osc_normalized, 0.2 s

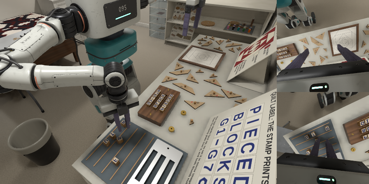R 391 -302 859, 0 0 -100, 46 89 0, 24. L 339 340 1037, 0 0 -100, 0 100 0, 128. Base. Camera 691 -540 1387, -49 56 -67, 77 63 -4

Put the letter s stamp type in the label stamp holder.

[-0.006, -0.132, -0.011, 0.009, -0.002, 0.172, 0.62, 0.000, 0.000, 0.000, 0.000, 0.000, 0.000, -1.00, 0.000, 0.000, 0.000]
